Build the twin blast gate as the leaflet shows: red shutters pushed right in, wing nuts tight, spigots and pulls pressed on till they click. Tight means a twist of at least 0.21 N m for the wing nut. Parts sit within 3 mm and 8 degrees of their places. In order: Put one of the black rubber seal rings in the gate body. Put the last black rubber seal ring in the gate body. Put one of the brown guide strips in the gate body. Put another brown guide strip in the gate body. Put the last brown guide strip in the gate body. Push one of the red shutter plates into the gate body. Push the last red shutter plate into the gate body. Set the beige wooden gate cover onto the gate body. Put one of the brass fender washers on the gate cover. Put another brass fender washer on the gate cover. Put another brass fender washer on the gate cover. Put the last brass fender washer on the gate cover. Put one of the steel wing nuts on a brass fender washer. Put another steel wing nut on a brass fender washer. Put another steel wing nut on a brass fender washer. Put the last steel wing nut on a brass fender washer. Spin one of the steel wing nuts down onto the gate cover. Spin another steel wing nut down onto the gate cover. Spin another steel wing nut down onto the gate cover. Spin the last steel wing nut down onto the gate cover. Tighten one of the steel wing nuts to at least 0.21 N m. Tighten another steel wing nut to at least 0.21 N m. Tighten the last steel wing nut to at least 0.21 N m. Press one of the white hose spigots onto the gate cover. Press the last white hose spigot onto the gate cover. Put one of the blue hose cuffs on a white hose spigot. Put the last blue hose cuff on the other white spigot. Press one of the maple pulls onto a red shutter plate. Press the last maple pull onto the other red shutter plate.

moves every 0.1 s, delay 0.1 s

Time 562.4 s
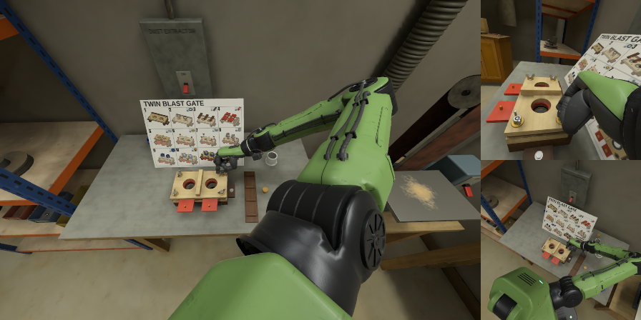C551 R478635342464587466410477538000t521544580i516553626m506543575r490540566e573556335 E451552

R501484500i500496499e500484500
R500491499i501496499e500490500
hold
R500500500
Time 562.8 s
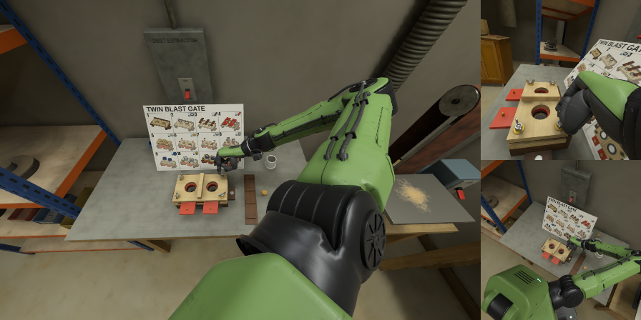C551 R479635342464587466410477538000t521544580i517549625m506543575r490540566e573555335 E451552

Ri500499500
hold
hold
R499500500502499500500
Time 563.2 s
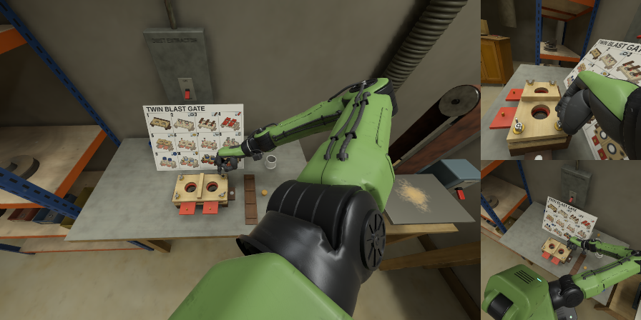C551 R479635342463587466410477538000t521544580i517547624m506543575r490540566e573555335 E451552

R499501500503499501500
R499502499505500502500
R499504498506502503500
R499506498507505503500
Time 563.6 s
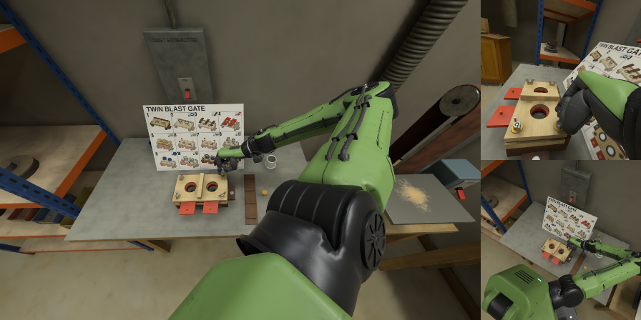C551 R478636342462588471411473536000t521544580i517547624m506543575r490540566e574557334 E451552

R499509498506508504500
R500509498507506503500
R500508498510502502500
R500506499512499500500
